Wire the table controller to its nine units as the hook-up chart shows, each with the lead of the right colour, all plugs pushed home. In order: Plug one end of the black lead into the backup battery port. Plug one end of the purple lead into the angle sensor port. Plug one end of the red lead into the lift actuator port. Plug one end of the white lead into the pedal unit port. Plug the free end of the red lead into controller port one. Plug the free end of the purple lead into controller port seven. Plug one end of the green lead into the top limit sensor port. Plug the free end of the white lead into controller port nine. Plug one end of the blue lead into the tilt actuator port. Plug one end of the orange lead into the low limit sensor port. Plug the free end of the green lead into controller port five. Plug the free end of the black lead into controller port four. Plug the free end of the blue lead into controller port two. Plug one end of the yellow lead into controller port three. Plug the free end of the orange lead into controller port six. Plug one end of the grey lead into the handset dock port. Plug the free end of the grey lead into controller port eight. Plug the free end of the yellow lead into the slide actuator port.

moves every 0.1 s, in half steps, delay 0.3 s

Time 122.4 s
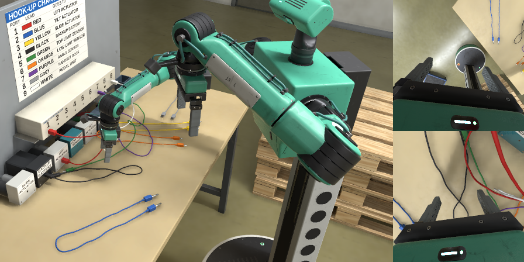C534 R430772599486599495468500595080e488711680 L505646474500600500473500596110e578633433

R502546504
R502548504e504514493
R501550508
R498546512
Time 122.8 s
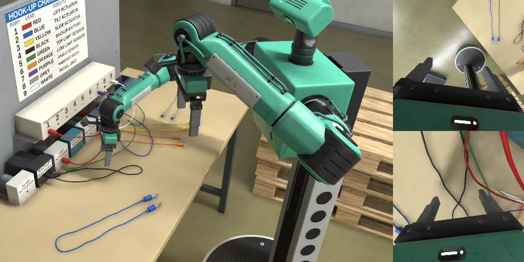C534 R430778599487599495468500595086e489714679 L505646474500600500473500596110e578633433

R494534523
R488520540
R486510548499500502500
R486506545
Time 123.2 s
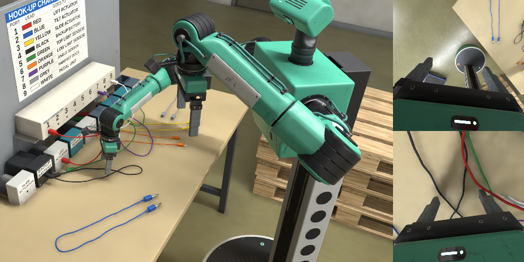C534 R429788601487599495468500595086e490716679 L505646474500600500473500596110e578633433

R490510531
R497516513
R500512503
hold
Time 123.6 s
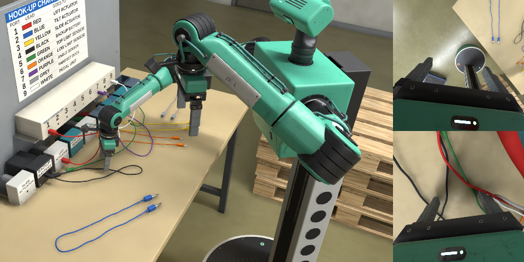C534 R426791611486599495468501595086e493716684 L505646474500600500473500596110e578633433

hold
R503500500500498500460
R502500501500498500460
R502500501500500500460
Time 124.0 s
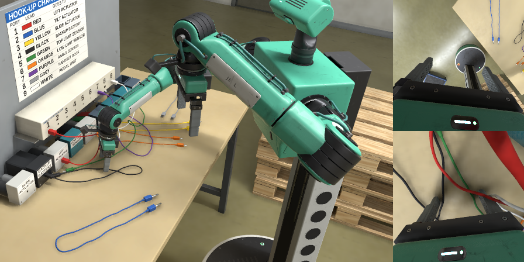C534 R426793612486599495468500595086e493717683 L505646474500600500473500596110e578633433

R502500501500502500460
R502500501500500500460
R500500503500500500479
hold
